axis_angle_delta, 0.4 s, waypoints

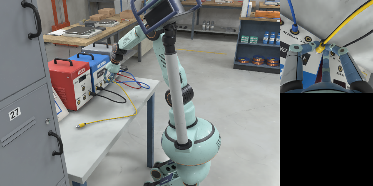R 484 -154 987, 38 2 -93, -11 99 -2, 10, tips 0 -29 145, 5 1 146, -5 1 146. Base. Camera -307 1263 1696, 33 -83 -45, -93 -36 -1

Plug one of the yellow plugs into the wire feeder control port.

position: 2.2 -4.3 -5.8; rotation: 0.11 0.37 -0.92 7.0; gripper: 3.5; thumb: 0.0 3.1 -1.6; index: -3.7 -2.0 -3.9; middle: 3.7 -2.0 -3.9
base: 0.0 0.0 0.0
